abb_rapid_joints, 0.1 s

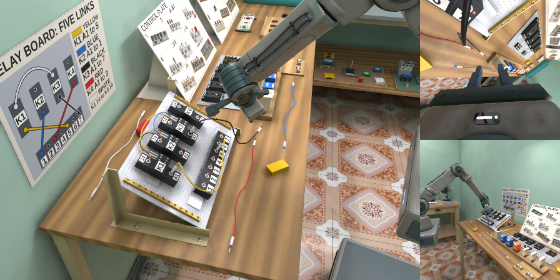R joints -25 43 -7 96 -42 57 -8, 596 38 121, 10 -64 -76, 80 -41 45, 36. Torso joints 528. Base. Camera 298 831 708, 36 -68 -64, -88 -47 -1
MoveAbsJ [-24.5,43.1,-7.3,96.0,-42.3,57.4,-7.7], vmax, fine, tool0;
g_MoveTo 35.7;
Set_torso [527.6];
Set_base [0.0,0.0,0.0];

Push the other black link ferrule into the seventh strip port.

MoveAbsJ [-21.6,44.2,-4.9,97.0,-45.4,57.8,-22.0], vmax, fine, tool0;
